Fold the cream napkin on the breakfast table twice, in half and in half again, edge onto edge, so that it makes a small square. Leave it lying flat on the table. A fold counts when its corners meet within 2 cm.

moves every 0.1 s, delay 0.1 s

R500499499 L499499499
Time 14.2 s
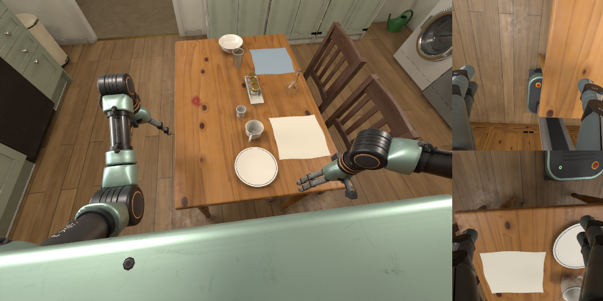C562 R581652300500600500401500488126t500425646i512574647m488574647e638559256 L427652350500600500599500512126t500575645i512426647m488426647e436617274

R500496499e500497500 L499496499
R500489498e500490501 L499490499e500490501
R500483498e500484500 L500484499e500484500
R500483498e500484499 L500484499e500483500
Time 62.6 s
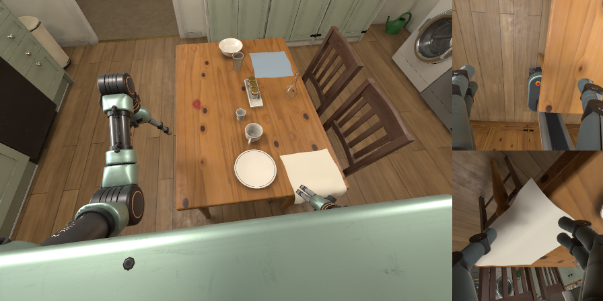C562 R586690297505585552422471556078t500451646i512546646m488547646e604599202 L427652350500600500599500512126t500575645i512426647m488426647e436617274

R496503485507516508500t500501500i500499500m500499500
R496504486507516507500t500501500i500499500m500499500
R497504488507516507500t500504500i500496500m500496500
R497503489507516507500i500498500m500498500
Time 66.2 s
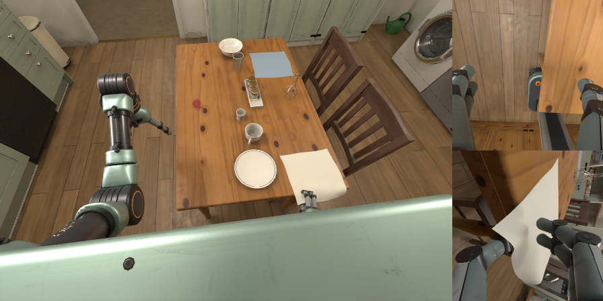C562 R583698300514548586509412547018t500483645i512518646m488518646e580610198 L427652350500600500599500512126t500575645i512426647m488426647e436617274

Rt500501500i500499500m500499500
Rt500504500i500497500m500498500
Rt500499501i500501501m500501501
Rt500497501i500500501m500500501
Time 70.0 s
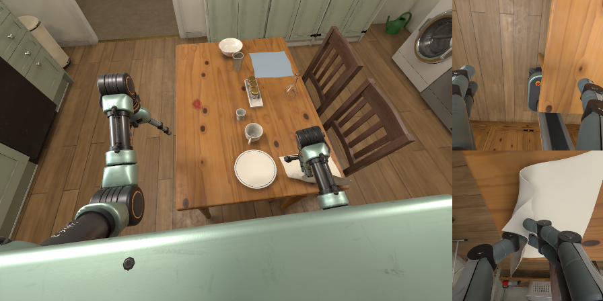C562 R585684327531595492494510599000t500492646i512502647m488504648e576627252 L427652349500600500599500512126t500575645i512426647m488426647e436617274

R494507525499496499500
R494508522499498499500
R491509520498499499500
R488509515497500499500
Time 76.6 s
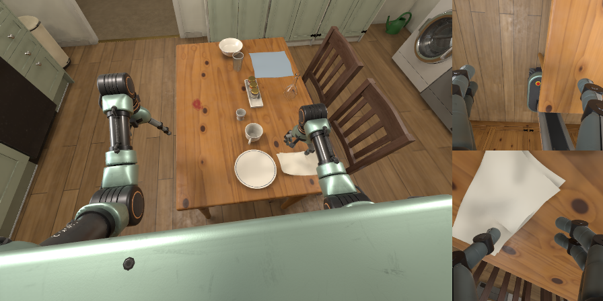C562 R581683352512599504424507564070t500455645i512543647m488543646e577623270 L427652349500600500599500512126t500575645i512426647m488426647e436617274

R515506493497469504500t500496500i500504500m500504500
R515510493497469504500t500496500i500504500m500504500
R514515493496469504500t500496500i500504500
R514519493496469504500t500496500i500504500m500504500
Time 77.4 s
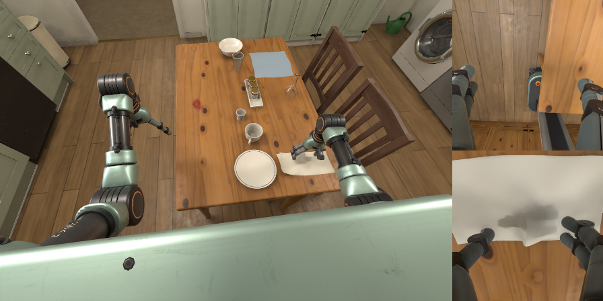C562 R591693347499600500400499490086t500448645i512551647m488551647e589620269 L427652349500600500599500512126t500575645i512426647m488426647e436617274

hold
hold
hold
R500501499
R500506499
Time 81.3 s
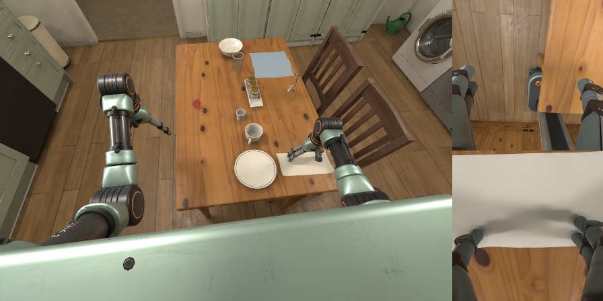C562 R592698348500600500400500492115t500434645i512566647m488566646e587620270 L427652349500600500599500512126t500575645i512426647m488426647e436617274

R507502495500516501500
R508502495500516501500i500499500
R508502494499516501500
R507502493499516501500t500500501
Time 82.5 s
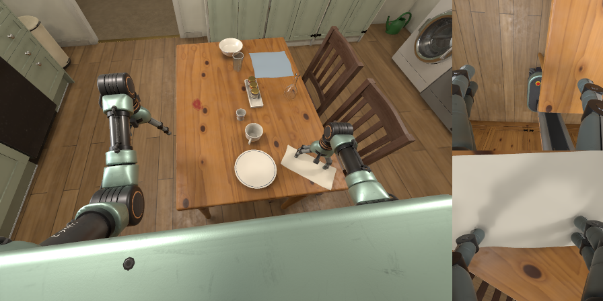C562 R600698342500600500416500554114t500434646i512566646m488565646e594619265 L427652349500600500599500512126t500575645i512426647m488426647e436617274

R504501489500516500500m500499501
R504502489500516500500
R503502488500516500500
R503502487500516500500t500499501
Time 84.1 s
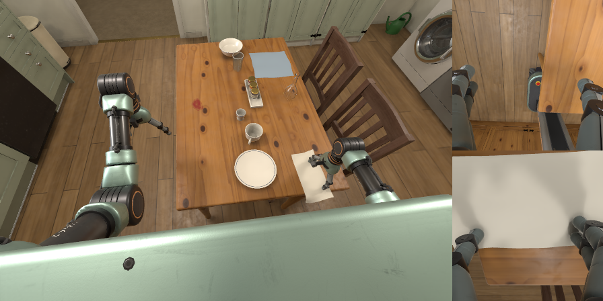C562 R604698327500600500484500599114t500434646i512565646m488565647e603616250 L427652350500600500599500512126t500575645i512426647m488426647e436617274

hold
Rm500499501
Rt500500501
R500501498
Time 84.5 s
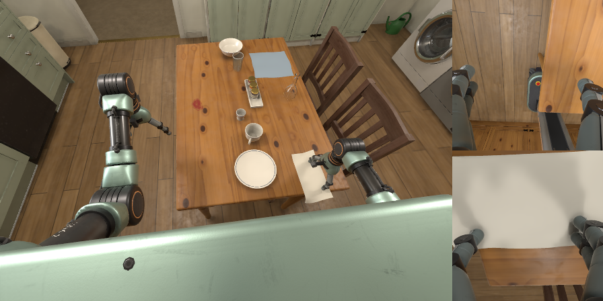C562 R604698327500600501485499599114t500434645i512565647m488565647e604616250 L427652350500600500599500512126t500575645i512426647m488426647e436617274

Rm500499500
hold
R500496497500500500500t500501500i500499500m500501500
R500485496501500500500t500505501i500497501m500497501
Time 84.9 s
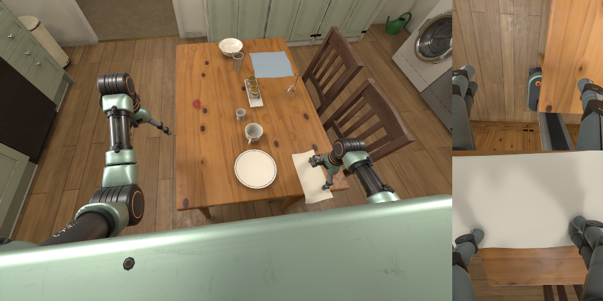C562 R604698326500600500485500599114t500434646i512565647m488565647e604616250 L427652350500600500599500512126t500575645i512426647m488426647e436617274

R499479491504497498500t500509501i500495501m500494501
R499483483508491496500t500509501i500494501m500493501
R498490475511488495500t500501499i500498499m500497499
R497491470513487495500t500499499i500499499m500498499
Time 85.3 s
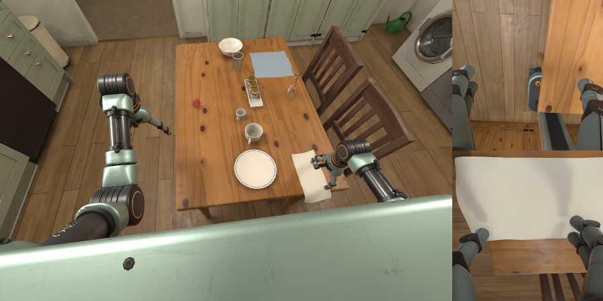C562 R604692323503600506479494598101t500442647i512560648m488560648e610611242 L427652349500600500599500512126t500575645i512426647m488426647e436617274

R497491466514488495500t500504499i500493499m500498499
R496493461515489495500t500501500i500499500m500499500
R495497456516493498500i500499500m500498500
R495503453516499502500t500507500i500496500m500490500
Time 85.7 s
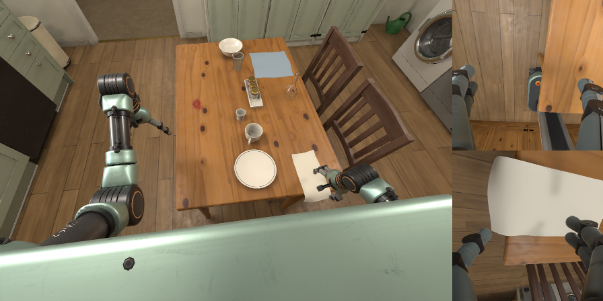C562 R603688309508596527461478590095t500444646i512556647m488557647e621597226 L427652350500600500599500512126t500575645i512426647m488426647e436617274

R496507459515505504500t500510500i500490500m500489500
R497508469514510505500t500510500i500489500m500490500
R498507479513513505500t500507500i500496500m500495500
R499507486512514505500i500496500m500496500
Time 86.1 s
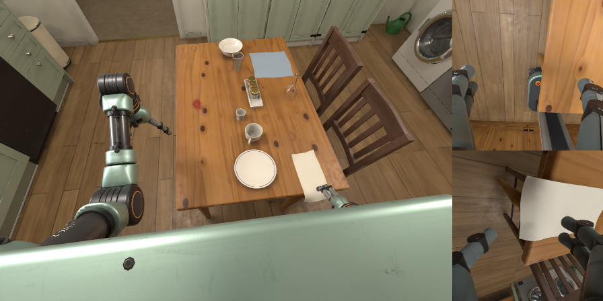C562 R601691294506588547467457584079t500452646i512549647m488547647e621586211 L427652350500600500599500512126t500575645i512426647m488426647e436617274

R499507490512514505500t500497500i500500499m500499500
R499506492512514505500t500497500i500496500m500496500
R499507493512515504500t500499500m500498500
R499506496512515503500t500502500i500498500
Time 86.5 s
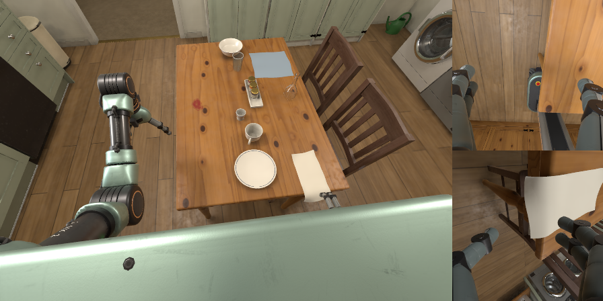C562 R601693289511579560488441580075t500452646i512546647m488544647e611591201 L427652350500600500599500512126t500575645i512426647m488426647e436617274

R498506499512515503500t500506500i500496500m500496500
R499507501513514502500t500501500i500499500m500499500
R500508503513511502500t500504500i500496500m500497500
R500509505513506502500t500500499i500501500m500502500
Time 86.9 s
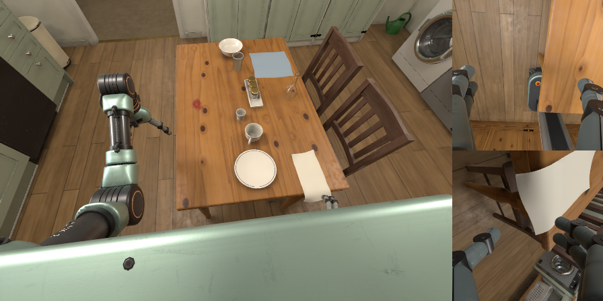C562 R601697289522568570507427568069t500456646i512542647m488541647e598598195 L427652350500600500599500512126t500575645i512426647m488426647e436617275

R500510507512502503500
R499512511509496504500t500499500
R500513516504489504500
R502511520501489502500
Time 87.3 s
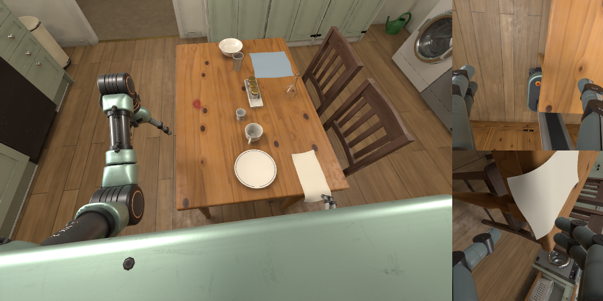C562 R601701292522557579513418555069t500456645i512543647m488542647e591605198 L427652350500600500599500512126t500575645i512426647m488426647e436617275

R502506522500494501500
R501501522
R500500521
R499496516t500505500i500495500m500495500
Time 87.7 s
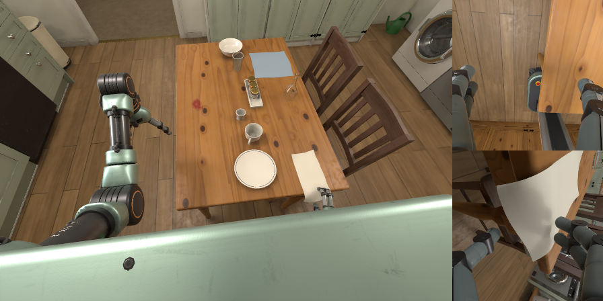C562 R601704302513556582509417556070t500456646i512543647m488543647e594609205 L427652350500600500599500512126t500575645i512426647m488426647e436617274

R499489507
R499484498t500512500i500488500m500488500
R500484492t500512500i500488500m500488500
R499488490t500512500i500488500m500488500
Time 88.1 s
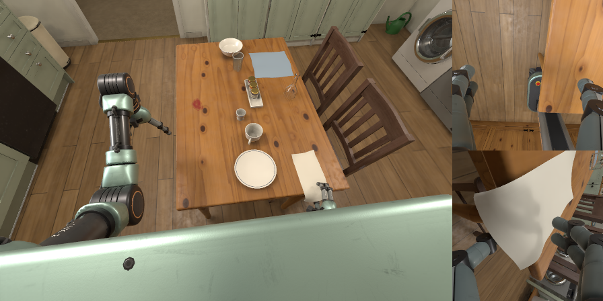C562 R601701305513557581509418556058t500462646i512537647m488537647e596608205 L427652350500600500599500512126t500575645i512426647m488426647e436617274

R499494489t500512500i500488500m500487500
R499498491t500513500i500487500m500488500
Rt500504499i500497499m500497499
Rt500503500i500497500m500497500
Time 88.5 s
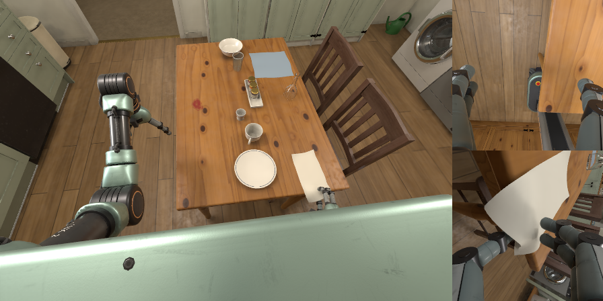C562 R601698302513557582509418556027t500477646i512522647m488522647e597605203 L427652350500600500599500512126t500575645i512426647m488426647e436617274

Rt500503499i500498499m500498499
Rt500506498i500495499m500495499
Rt500509497i500493498m500493498
hold
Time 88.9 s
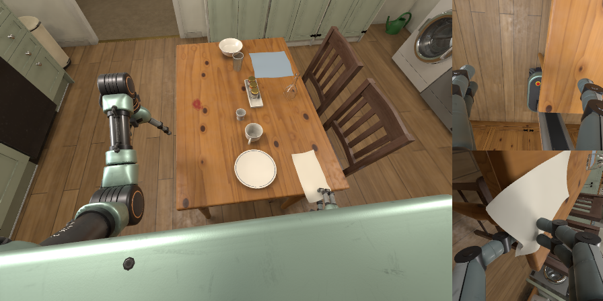C562 R601698302513556582509417556019t500482645i512518646m488518646e597605202 L427652350500600500599500512126t500575645i512426647m488426647e436617274

Rt500505499i500495499m500496499
Rm500497499
Rt500502500m500498500
Rt500500501
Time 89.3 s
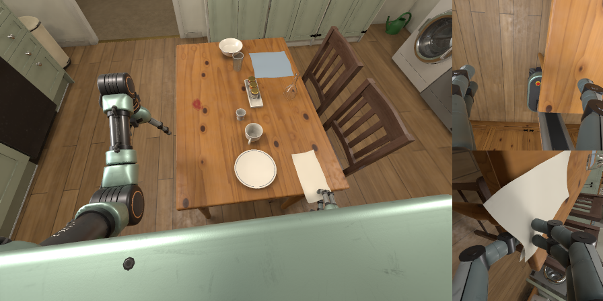C562 R601698302513556582509417556006t500489643i512512645m488512645e597605202 L427652350500600500599500512126t500575645i512426647m488426647e436617274

Rt500498501i500501501m500501501
hold
Rt500498501
Rt500498501i500501501m500501501
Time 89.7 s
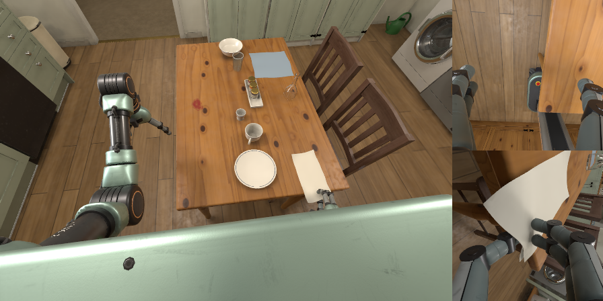C562 R601698302513556582509417556007t500488644i512513645m488512645e597605202 L427652350500600500599500512126t500575645i512426647m488426647e436617274

Rt500498501
Rm500501501
hold
Rt500501500i500499500m500499500
R500500500t500504499i500496499m500496499
R500499502t500507498i500494498m500494498
R501497502497501499500t500507498
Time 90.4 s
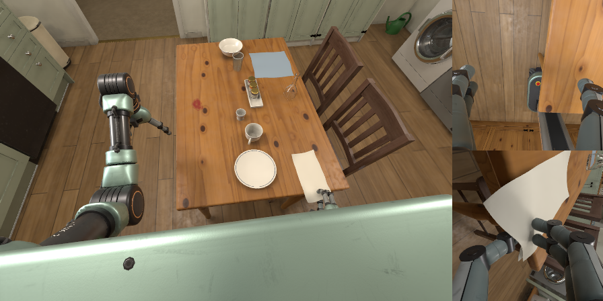C562 R601698302513556582509417556008t500487644i512512646m488512646e597605202 L427652350500600500599500512126t500575645i512426647m488426647e436617274

R500496501494500499500i500496499m500496499
R499495500492500499500t500504499m500497499
R500494500492500499500i500496499m500496499
R500495500492500499500
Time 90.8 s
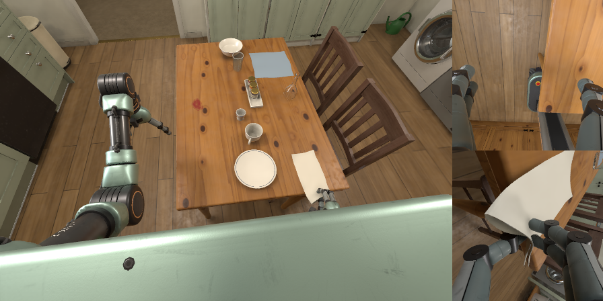C562 R601697303514562577508422561000t500492644i512509645m488509645e600603203 L427652350500600500599500512126t500575645i512426647m488426647e436617274

R499495501491500499500t500504498
R498494502490500499500t500505498m500496499
R498494502489500499500
R499493503487500498500i500495499
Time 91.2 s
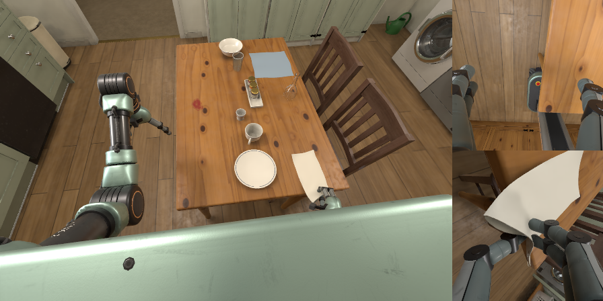C562 R601695303515571568507430571000t500492644i512509645m488508645e604601204 L427652350500600500599500512126t500575645i512426647m488426647e436617274

R499492505484500498500
R499491506482500498500
R498490506481499498500i500495498m500496498
R497490508481499497500t500506498
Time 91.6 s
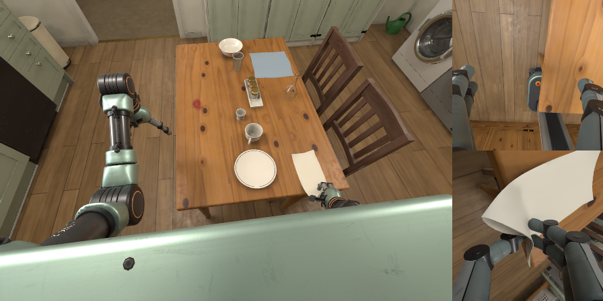C562 R601693305517584551506447585000t500492644i512509646m488508646e610601211 L427652350500600500599500512126t500575645i512426647m488426647e436617274

R497491511481500497500
R497490514481500498500m500496499
R498490516481500498500
R497490520482501498500
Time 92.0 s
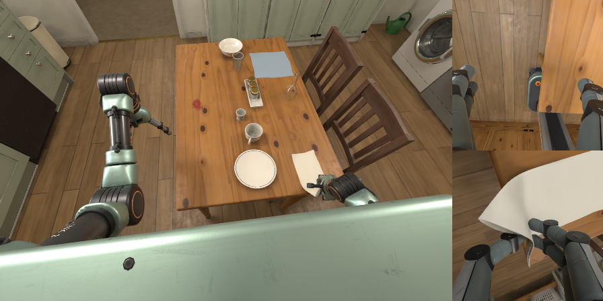C562 R600689309520594526503473596000t500492644i512509646m488508645e610607222 L427652350500600500599500512126t500575645i512426647m488426647e436617274

R496489524483501497500m500495498
R496490527485500498500
R496493529488500498500
R496497531491500498500
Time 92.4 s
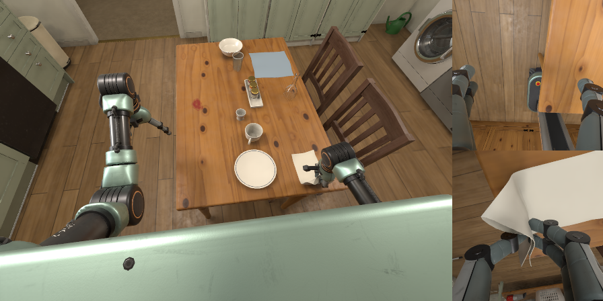C562 R598685319522597503503497600000t500492644i512509646m488508646e601618240 L427652350500600500599500512126t500575645i512426647m488426647e436617274

R496500530492500499500
R496502530493500499500
R495504529494500499500
R495507528495500499500
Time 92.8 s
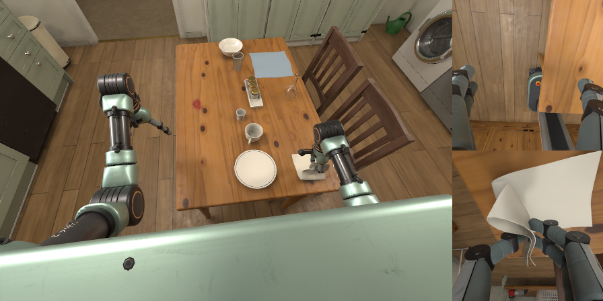C562 R597685331524597490503510599000t500492644i512509646m488508646e589622258 L427652349500600500599500512126t500575645i512426647m488426647e436617274

R496510524495500498500
R497512521494500498500
R497513519494500499500
R497510513496500499500
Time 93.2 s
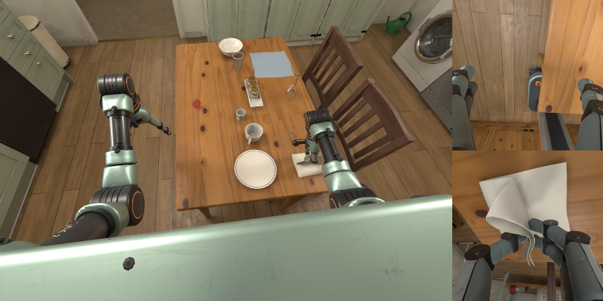C562 R596690342525595481503519598000t500492644i512509646m488508646e580621275 L427652349500600500599500512126t500575645i512426647m488426647e436617274

hold
R499499499500500500500
R501498498
hold
